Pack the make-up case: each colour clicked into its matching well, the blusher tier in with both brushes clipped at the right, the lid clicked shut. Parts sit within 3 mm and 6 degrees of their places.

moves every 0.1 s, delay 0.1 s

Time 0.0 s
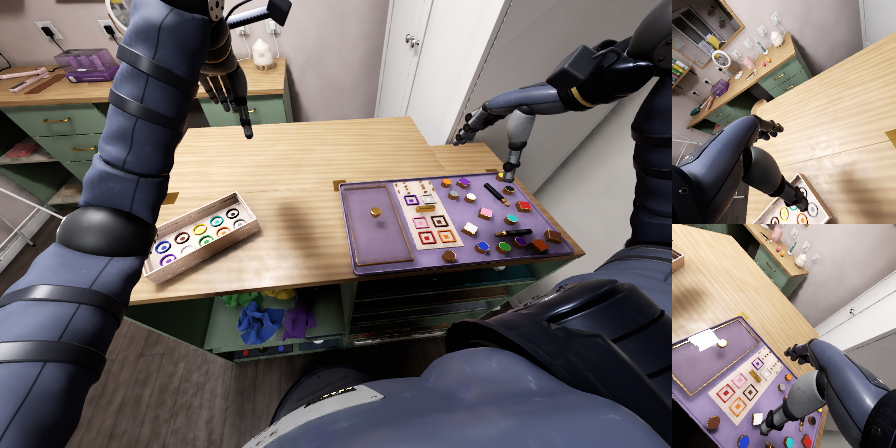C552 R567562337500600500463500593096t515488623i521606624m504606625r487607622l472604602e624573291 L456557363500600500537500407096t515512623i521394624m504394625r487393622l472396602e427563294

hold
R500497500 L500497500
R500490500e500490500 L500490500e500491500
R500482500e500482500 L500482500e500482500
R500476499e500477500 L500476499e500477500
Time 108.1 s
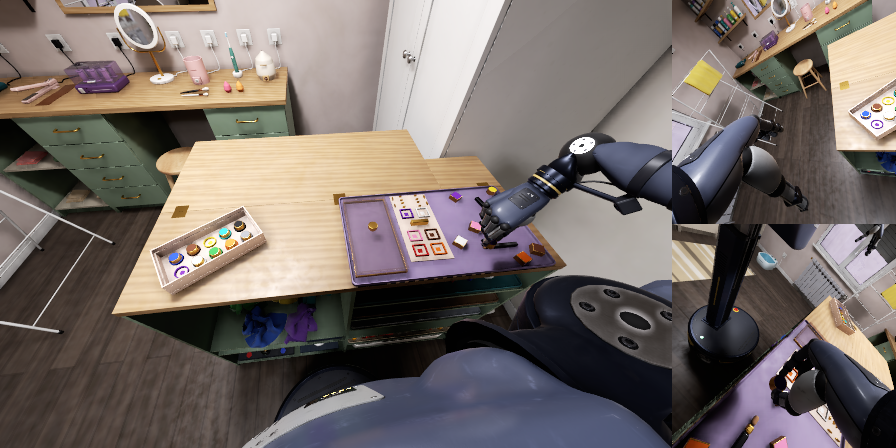C551 R586611325501600501407501464011t515528624i516564626m507544563r490542556l478541551e633544267 L373557268500600500560500420096t515512623i521394624m504394625r487393622l472396602e373548180

R440500496500506501500
R440500497500506501500
R440500496500506501500
R440501496500506501500
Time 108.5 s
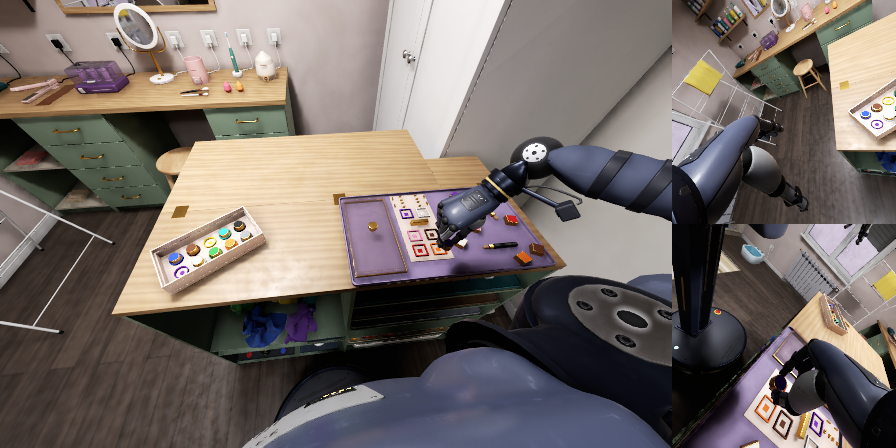C551 R564611324500600500404500472011t515528624i516564626m507545562r490543556l478541551e632546274 L373557268500600500560500420096t515512623i521394624m504394625r487393622l472396602e373548180

R440501497500506501500
R440500497501505501500
R440500496501505500500
R440500496500506500500
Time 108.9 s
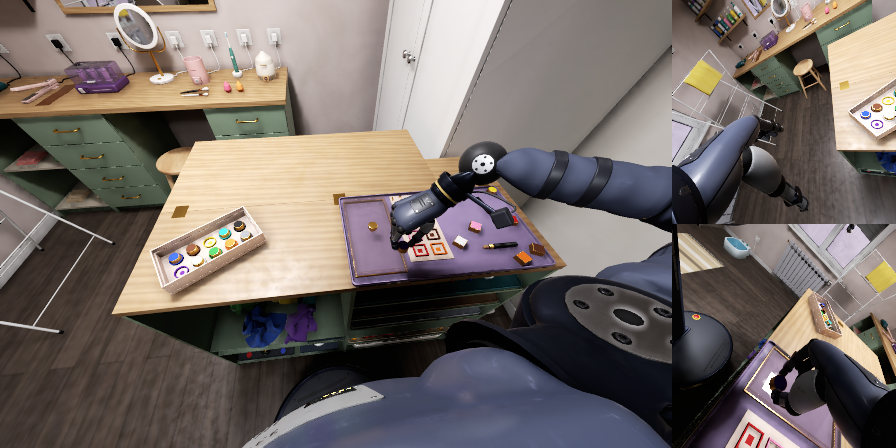C551 R537611322500600500402500480011t515528624i516564626m507545562r490543556l478541551e627552290 L373557268500600500560500420096t515512623i521394624m504394625r487393622l472396602e372548180

R439500497500506501500e467519549
R440500497500506501500
R440500497501506501500
R440500496501506500500
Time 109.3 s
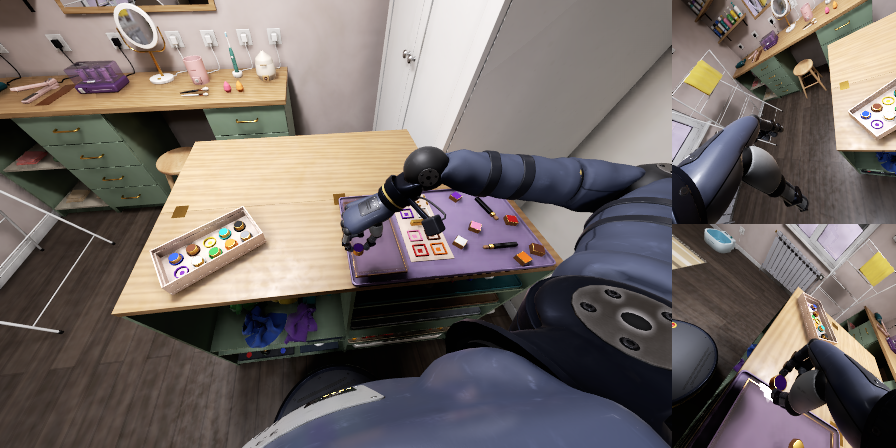C552 R508611320500600500401500489011t515528624i516564626m507545562r490543556l478541551e607563316 L373557268500600500560500420096t515512623i521394624m504394625r487393622l472396602e372548180

R440500496500506500500
R440500497500506501500
R440500497501506501500e439508528
R440500496501506500500e437505523
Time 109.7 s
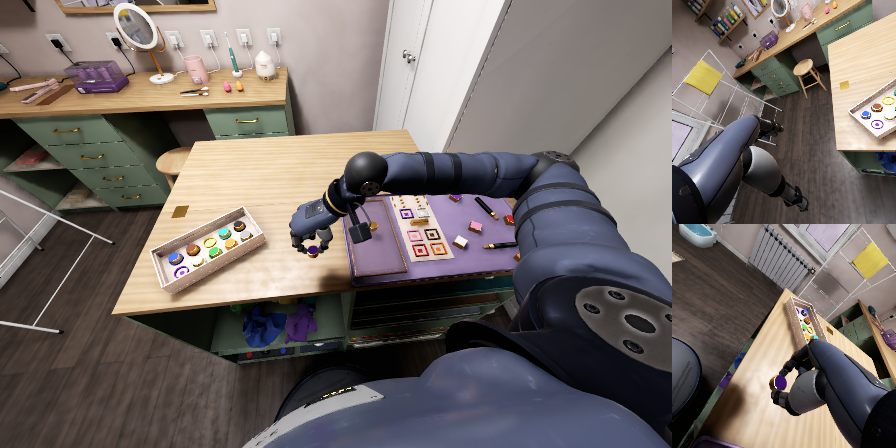C552 R482610319500600499400500498011t515528624i516564626m507545562r490543556l478541551e582568331 L373557268500600500560500420096t515512623i521394624m504394625r487393622l472396602e372548180

R440500496501506500500e437504517
R440500497500506500500
R441501497500506500500
R441501497501506501500
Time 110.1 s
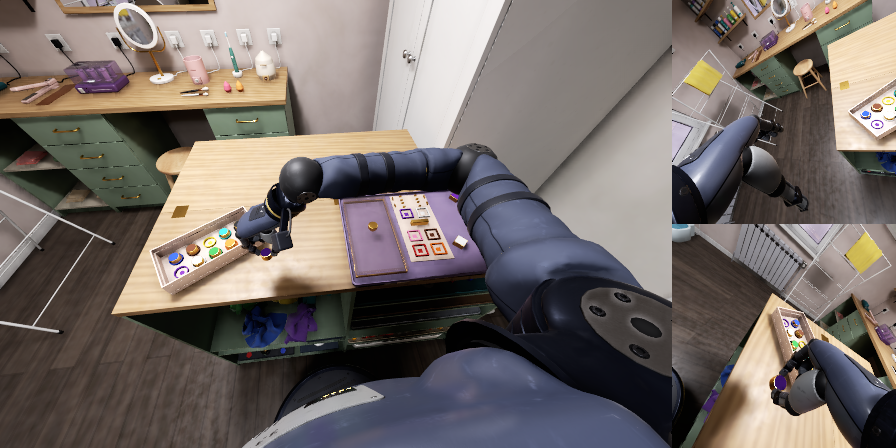C551 R456610317500600499400500507011t515528624i516564626m507545562r490543556l478541551e554570337 L373557268500600500560500420096t515512623i521394624m504394625r487393622l472396602e373548180

R441501497501506500500
R440501497501505500500
R440501497501505500500e443496487
R443503498501506501500e447495484
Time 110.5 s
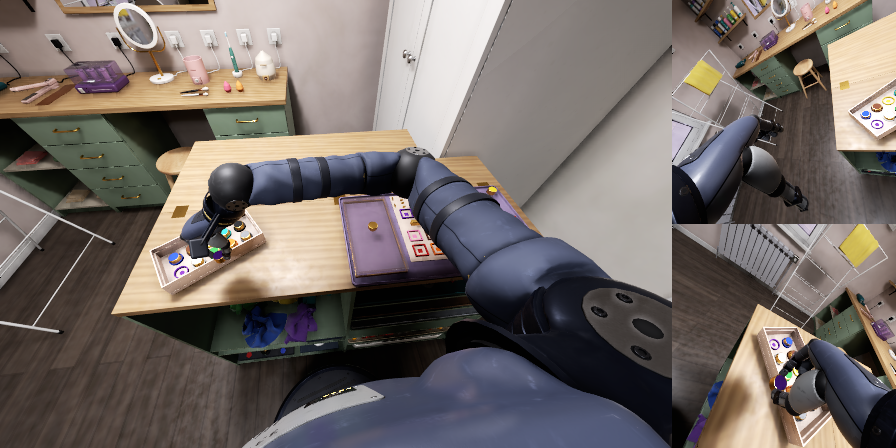C552 R433610316500600500401500514011t515528624i516564626m507545562r490543556l478541551e534570335 L373557268500600500560500420096t515512623i521394624m504394625r487393622l472396602e372548180

R448505498501506501500e451492482
R459509498500504500500e461489484
R470510500501503500500e474492487
R484510501e486502491
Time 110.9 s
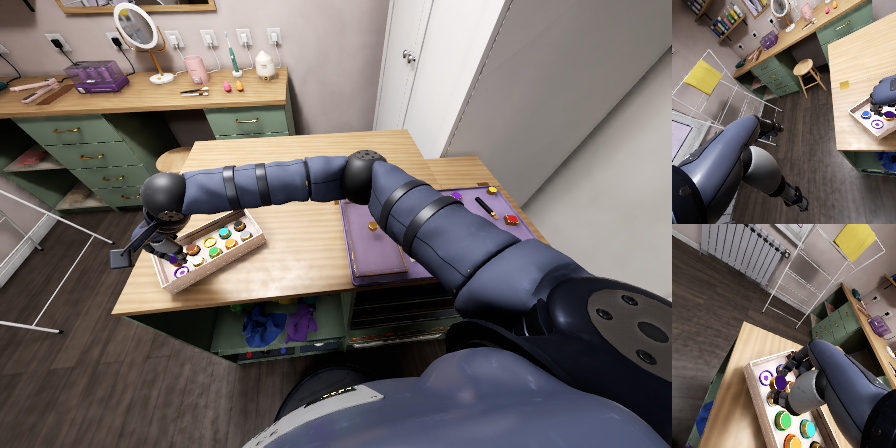C551 R409613314501600499402501521011t515528624i516564626m507545562r490543556l478541551e510566326 L373557268500600500560500420096t515512623i521394624m504394625r487393622l472396602e373548180

R494507502e495503496
R500504502
R501502501
hold
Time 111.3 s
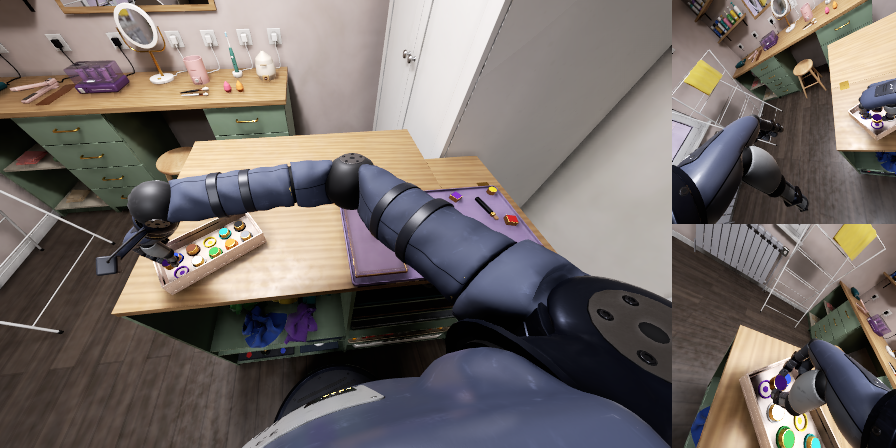C551 R406615314500600500403500522011t515528624i516564626m507545562r490543556l478541551e509567325 L373557268500600500560500420096t515512623i521394624m504394625r487393622l472396602e373548180

hold
R500508501t502514497i501487496
R500516502t502515496i501486495
R500520502i502486495
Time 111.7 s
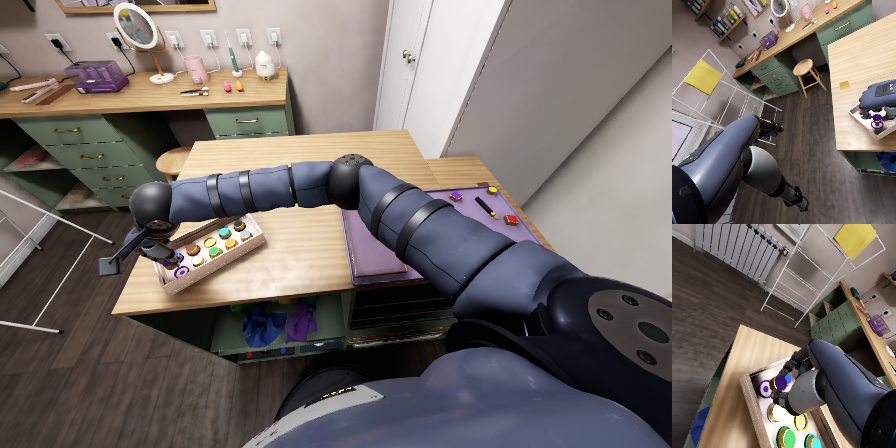C551 R406617314500600501403500523011t516528624i515564626m507545562r490543556l478541551e509567325 L373557268500600500560500420096t515512623i521394624m504394625r487393622l472396602e373548180

R500518501
R500513500
R500507500i502486496
R501505499
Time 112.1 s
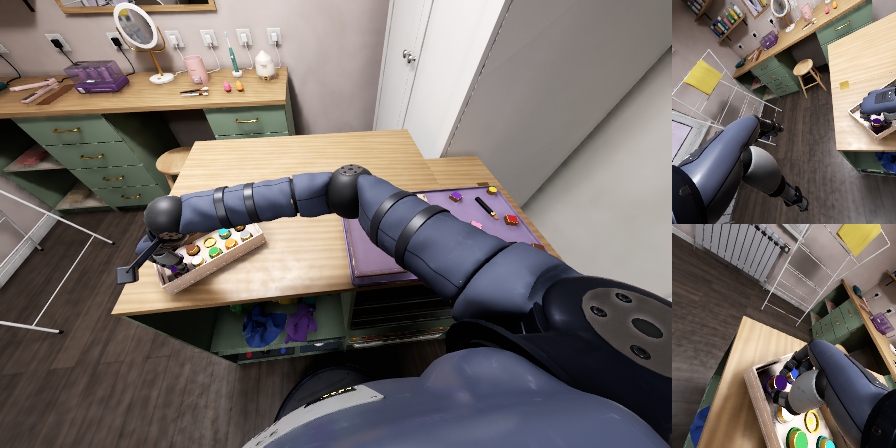C551 R406624315500600501403500522011t516529624i515564625m507545562r490543556l478541551e509572324 L373557268500600500560500420096t515512623i521394624m504394625r487393622l472396602e373548180

R501505499
R500505500
R499504501
R500504500
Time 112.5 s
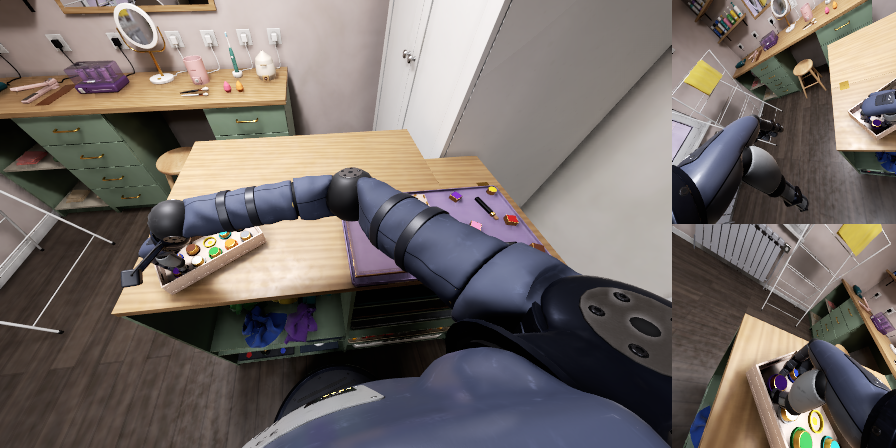C551 R406626315500600500403500523011t516529624i515564625m507545562r490543556l478541551e509573324 L373557268500600500560500420096t515512623i521394624m504394625r487393622l472396602e372548180

R500505500
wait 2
R500502500t501511497i502490497
R500500500t500504499i500496499
R499498500t500499500i500501500
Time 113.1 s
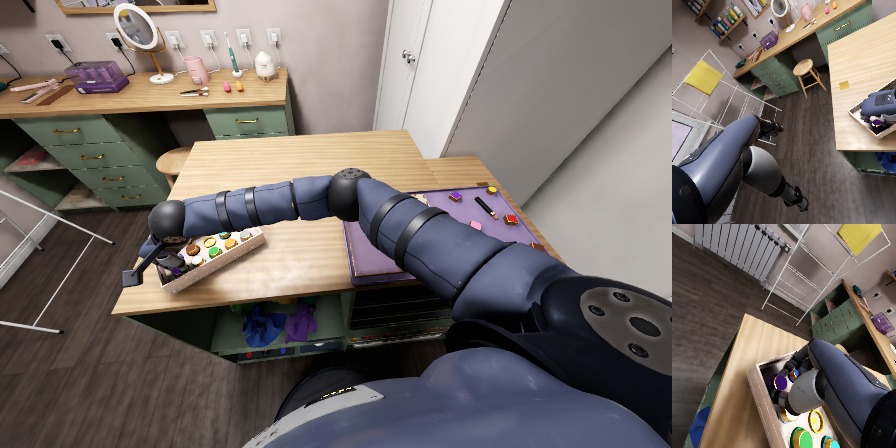C551 R406626315500600501403500523011t516528624i515564625m507545562r490543556l478541551e509573324 L373557268500600500560500420096t515512623i521394624m504394625r487393622l472396602e372548180

R500495500t500498500i500502500
R500488500t500497500i500503500
R502481501t500497500i500504500
R510475503500501500500i500504500m500499503r500498502l500499502
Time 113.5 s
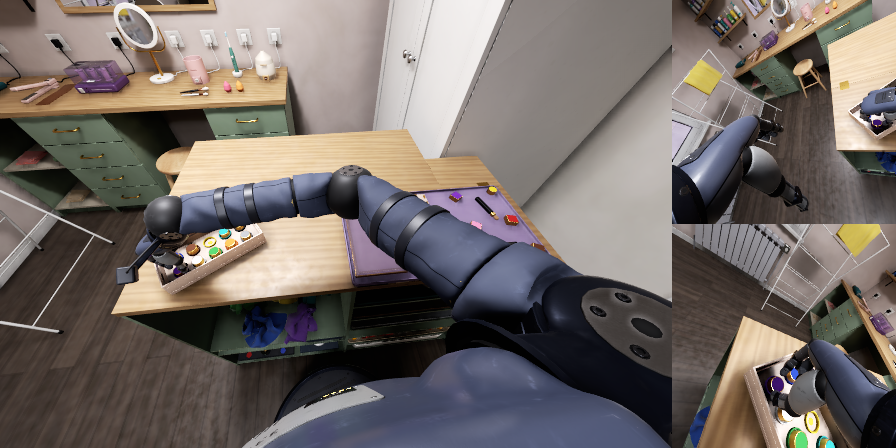C551 R406621315500600501403500523017t516525624i515567625m507545562r490543556l478541551e509571324 L373557268500600500560500420096t515512623i521394624m504394625r487393622l472396602e373548180

R521472507500503500500m500498507r500497504l501497503e519483515
R537478513500506500500m500498508r500498507l500498505e533488520
R551489517500507500500m500500506e547494522
R558496519499507500500m500500502r500499503l501499503e553498520
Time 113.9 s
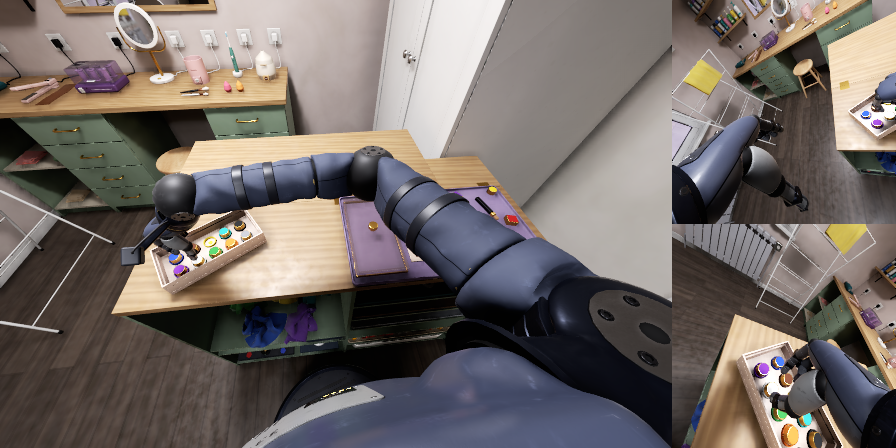C551 R418613319500600501404499529018t516523625i515570625m507543570r490540562l478539556e518566330 L373557268500600500560500420096t515512623i521394624m504394625r487393622l472396602e373548180

R559499519499508500500m500500502r500500502l501500502e556500516
R559501519500508499500m500500502r500500502l501500502e556502511
R558501518500508499500r500500502e557500507
R558501519499508499500m500501502r500500502l500500501e557497503
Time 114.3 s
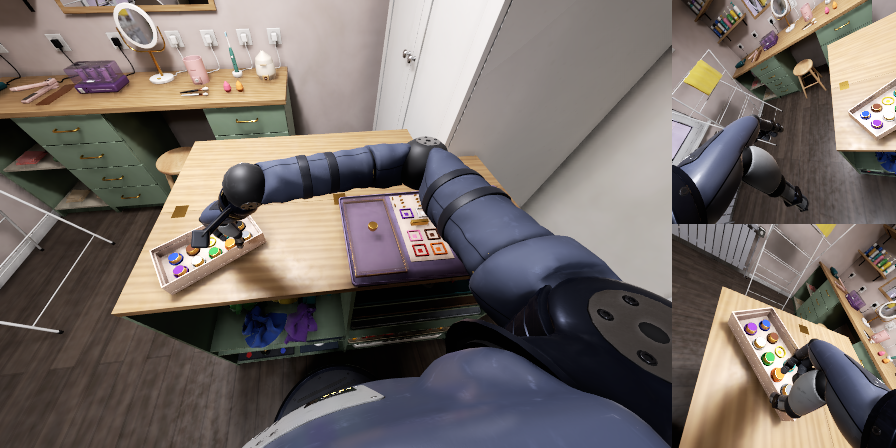C552 R443612327499600501408499539018t516523625i515570625m507543572r490540565l479539558e542566337 L373557268500600500560500420096t515512623i521394624m504394625r487393622l472396602e373548180

R559501519499507499500
R559501519500507499500
R558501519500508499500
R558501519499508500500
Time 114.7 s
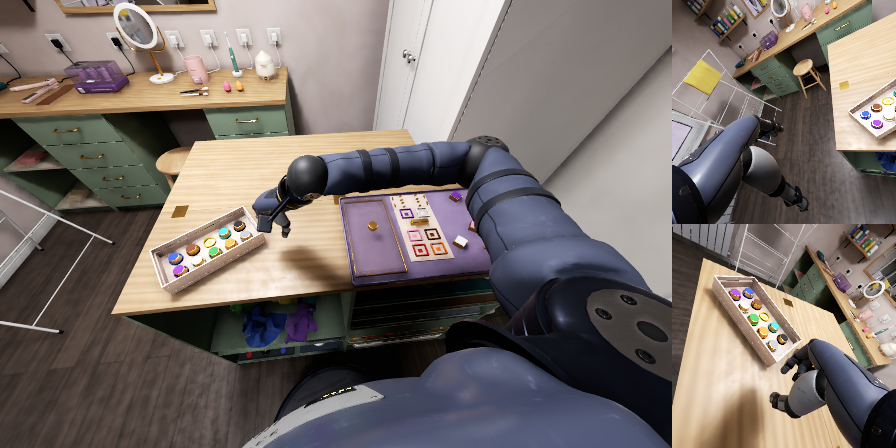C552 R469612335499600501413499550019t516523625i515570625m507544574r490540566l479539559e567565336 L373557268500600500560500420096t515512623i521394624m504394625r487393622l472396602e372548180

R558501519499508500500e557492480
R558501518500508499500
R558500519500507499500
R558500519499507500500
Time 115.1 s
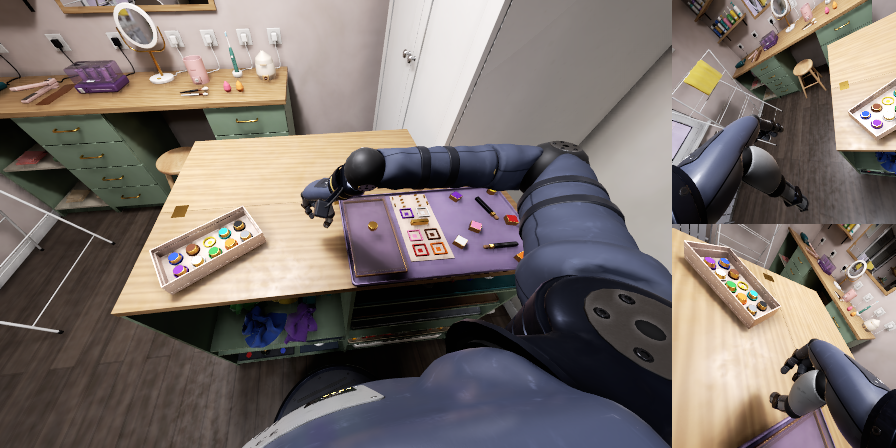C552 R497612344499600501421499561019t516523625i515570625m507544574r490540566l479539559e598562324 L373556268500600500560500420096t515512623i521394624m504394625r487393622l472396602e372548180

R558500519500508500500i500501500
R557500519500508499500
R557500518500508499500
R557500519500508500500
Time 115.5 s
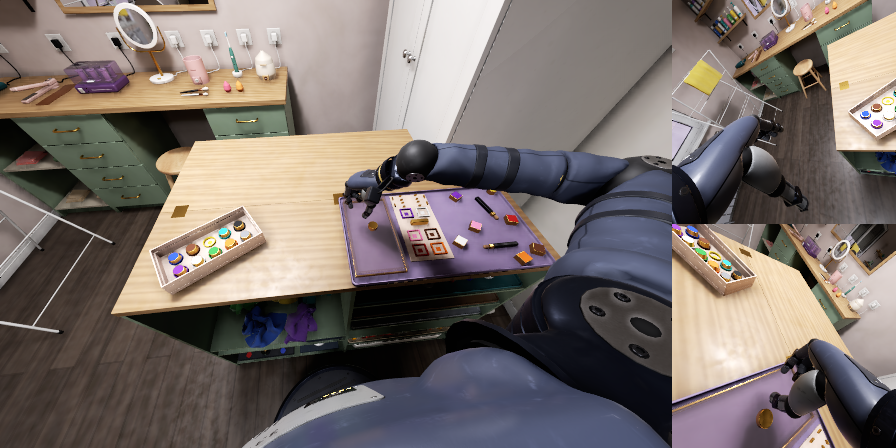C552 R523612353500600501429499570019t516523625i515571625m507544574r490540566l479539559e616558308 L373556268500600500560500420096t515512623i521394624m504394625r487393622l472396602e372548180

R558500519500507500500
R558500519500507500500
R557500519500508500500t500499500
R557500519499508500500
